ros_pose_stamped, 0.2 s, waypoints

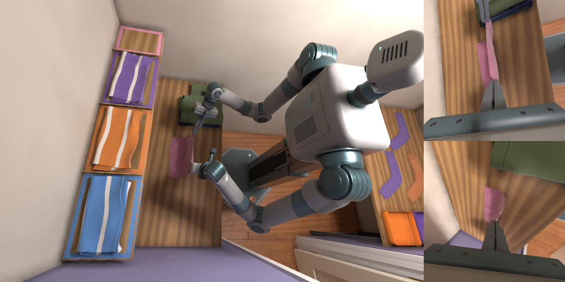R 501 -102 166, 30 53 -79, -94 0 -35, 2. L 502 101 169, 27 -26 -93, -96 0 -28, 2. Base. Camera 584 338 1202, -16 -35 -92, -98 -1 17
right_pose: {position: {x: 0.5013, y: -0.1022, z: 0.1664}, orientation: {x: -0.704, y: 0.633, z: 0.070, w: 0.313}}
right_gripper: {position: 0.0019}
left_pose: {position: {x: 0.5018, y: 0.1012, z: 0.1689}, orientation: {x: -0.680, y: 0.708, z: -0.190, w: 0.005}}
left_gripper: {position: 0.0019}
base: {forward: 0.0000, left: 0.0000, turn_left: 0.000}

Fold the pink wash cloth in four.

right_pose: {position: {x: 0.4841, y: -0.1037, z: 0.1516}, orientation: {x: -0.701, y: 0.639, z: 0.089, w: 0.304}}
right_gripper: {position: 0.0000}
left_pose: {position: {x: 0.4849, y: 0.1019, z: 0.1551}, orientation: {x: -0.684, y: 0.709, z: -0.175, w: -0.008}}
left_gripper: {position: 0.0000}
base: {forward: 0.0000, left: 0.0001, turn_left: -0.001}
